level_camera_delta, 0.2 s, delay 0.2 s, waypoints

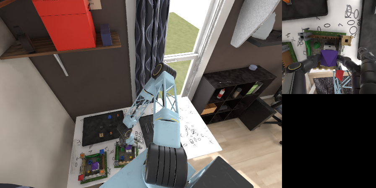R -111 1096 444, 1 100 -1, 100 -1 9, 46, tips 0 -37 175, 30 99 175, 0 33 178, -30 108 171. Base. Camera 1230, 0 72 69, 100 0 0

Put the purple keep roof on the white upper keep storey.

R501512500499499500485t500514497i500500500m500477493r500500500 B501500500
